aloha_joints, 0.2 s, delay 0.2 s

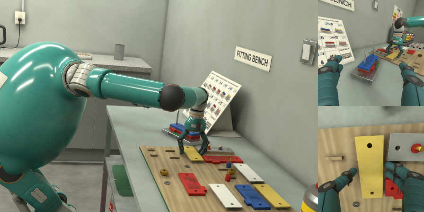R joints 84 83 -61 99 89 -82 58, 517 -351 27, 0 0 -100, 94 -34 0, 66, tips 0 -42 146, 12 41 147, -12 41 147. L joints 72 66 -59 110 14 7 145, 559 19 129, 42 -90 -8, -91 -42 0, 126, tips 0 75 145, 12 -74 147, -12 -74 147. Torso joints 371. Base. Camera -479 -1547 583, 54 80 -24, 84 -53 11
[1.255, 1.144, -1.027, 1.914, 0.247, 0.116, 2.527, 1.00, 0.000, 0.075, 0.145, 0.012, -0.074, 0.147, -0.012, -0.074, 0.147, 1.474, 1.440, -1.059, 1.733, 1.561, -1.438, 1.008, 0.52, 0.000, -0.042, 0.146, 0.012, 0.041, 0.147, -0.012, 0.041, 0.147, 0.371, 0.000, 0.000, 0.000]

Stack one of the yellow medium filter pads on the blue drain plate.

[1.255, 1.144, -1.027, 1.914, 0.247, 0.116, 2.527, 1.00, 0.000, 0.075, 0.145, 0.012, -0.074, 0.147, -0.012, -0.074, 0.147, 1.472, 1.435, -1.059, 1.727, 1.557, -1.437, 1.007, 0.52, 0.000, -0.041, 0.146, 0.012, 0.041, 0.147, -0.012, 0.041, 0.147, 0.371, 0.000, 0.000, 0.000]
